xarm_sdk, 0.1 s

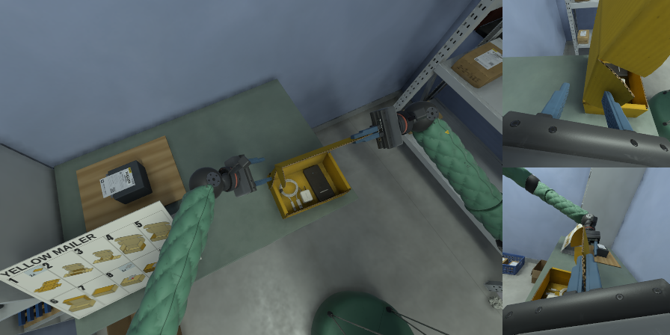R 787 -41 1079, 6 100 1, 86 -6 51, 2. L 845 220 983, 8 -83 -55, -97 7 -25, 55. Base. Camera 598 350 1655, 37 -13 -92, -40 -91 -3
right.set_servo_cartesian([787.4, -41.1, 1078.8, 88.9, -59.4, 177.2])
right.set_gripper_position(19)
left.set_servo_cartesian([844.6, 219.9, 982.9, -155.7, -52.7, -113.9])
left.set_gripper_position(423)
base.move(0.0, 0.0, 0.0)

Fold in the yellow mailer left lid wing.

right.set_servo_cartesian([788.2, -40.7, 1077.6, 89.8, -59.7, 175.8])
right.set_gripper_position(0)
left.set_servo_cartesian([835.5, 205.0, 979.2, -155.9, -52.7, -113.9])
left.set_gripper_position(427)
